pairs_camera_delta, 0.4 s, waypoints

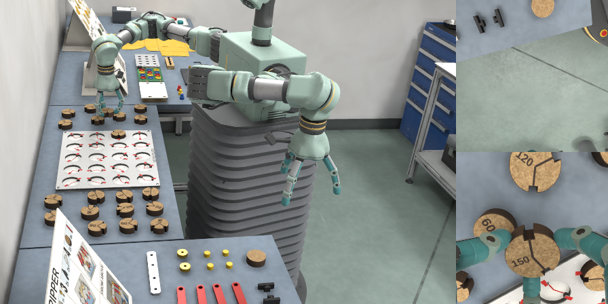R -452 -156 2055, -7 88 47, 57 42 -70, 45, tips 0 -30 146, 27 15 146, -27 15 146. L 176 80 1304, -8 88 47, -44 -46 78, 142, tips 0 82 147, 71 -41 147, -71 -41 147. Base. Camera 932, 8 -88 -47

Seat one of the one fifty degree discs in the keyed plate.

R: position x=-13 y=+40 z=-71 rotation rx=+1.3 ry=-16.9 rz=-8.9 grip=-15 thumb thumb_x=+0 thumb_y=+12 thumb_z=-4 index index_x=-16 index_y=-9 index_z=-6 middle middle_x=+16 middle_y=-9 middle_z=-7 | L: position x=+0 y=+0 z=+0 rotation rx=+0.0 ry=+0.0 rz=+0.1 | base forward=+0 left=+0 turn_left=+0.0
